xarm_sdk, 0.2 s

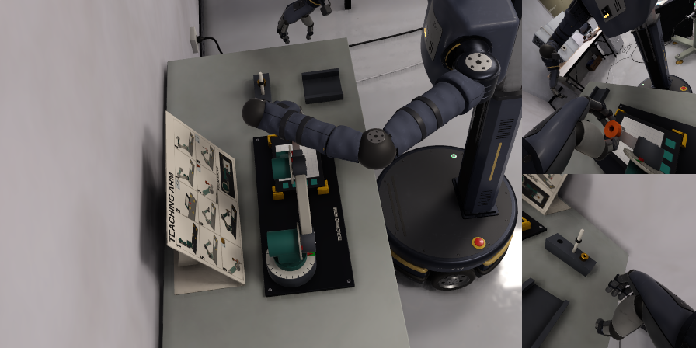R 477 -237 131, 0 1 -100, 100 1 0, 52, tips 15 13 124, 21 80 126, 4 80 125, -12 81 122, -28 82 109. L 526 177 175, -5 -1 -100, 59 81 -4, 26, tips 14 -28 124, 25 -69 126, 6 -69 125, -10 -43 56, -22 -42 51. Base. Camera 521 1337 1625, 6 -58 -81, -99 6 -12
right.set_servo_cartesian([477.1, -237.0, 131.0, 179.9, -0.3, 90.3])
right.set_gripper_position(460)
right.move_thumb(15.1, 13.4, 124.2)
right.move_index(21.3, 80.3, 125.5)
right.move_middle(3.9, 80.4, 125.1)
right.move_ring(-12.5, 80.8, 121.7)
right.move_little(-27.6, 82.5, 108.9)
left.set_servo_cartesian([525.7, 176.6, 174.8, -177.9, -2.1, 143.7])
left.set_gripper_position(228)
left.move_thumb(14.4, -28.0, 123.9)
left.move_index(25.0, -68.9, 125.8)
left.move_middle(5.6, -68.7, 125.1)
left.move_ring(-10.0, -43.1, 55.7)
left.move_little(-21.9, -41.7, 50.9)
base.move(0.0, 0.0, 0.0)

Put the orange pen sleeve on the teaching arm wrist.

right.set_servo_cartesian([476.6, -236.8, 130.9, 179.9, -0.4, 90.3])
right.set_gripper_position(457)
right.move_thumb(15.9, 12.7, 124.2)
right.move_index(21.2, 79.8, 125.6)
right.move_middle(3.8, 79.7, 125.2)
right.move_ring(-12.5, 80.5, 121.8)
right.move_little(-27.5, 82.7, 108.9)
left.set_servo_cartesian([526.0, 175.7, 173.7, -178.4, -2.6, 117.7])
left.set_gripper_position(97)
left.move_thumb(16.5, -46.9, 117.8)
left.move_index(22.6, -53.9, 121.8)
left.move_middle(5.5, -62.4, 123.5)
left.move_ring(-10.2, -43.4, 55.5)
left.move_little(-21.3, -41.2, 51.6)
